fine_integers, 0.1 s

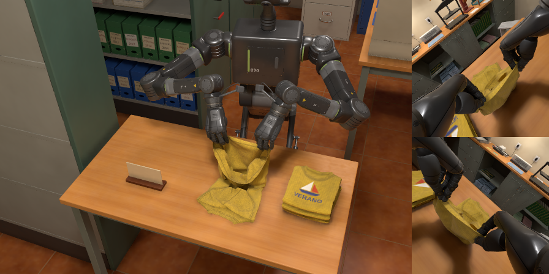R 448 -104 173, -14 15 -98, 98 14 -11, 0, tips 15 43 125, 23 51 126, 8 51 126, -13 47 122, -28 49 110. L 470 36 192, -18 -10 -98, -89 43 12, 0, tips 11 -47 123, 19 -51 126, 3 -52 126, -12 -47 121, -28 -49 110. Base. Camera 1717 157 1260, -75 -20 -64, -22 98 -5
44845,-10415,17264,-19363,-22064,-395,0,1522,4281,12476,2251,5050,12577,789,5114,12570,-1259,4727,12187,-2797,4895,10967,47034,3594,19150,15699,-24815,-148,0,1117,-4699,12345,1909,-5138,12584,309,-5186,12643,-1227,-4680,12141,-2790,-4910,10958,0,0,0

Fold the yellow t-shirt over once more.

42302,-9917,16261,-18903,-22254,8,0,2216,8702,9650,1760,2356,11200,468,3750,11846,-1256,4773,12152,-2790,4891,10967,44211,4146,18051,15231,-24983,-460,0,1717,-6800,11445,1909,-3538,11984,490,-4262,12158,-1226,-4671,12140,-2779,-4945,10955,0,0,0
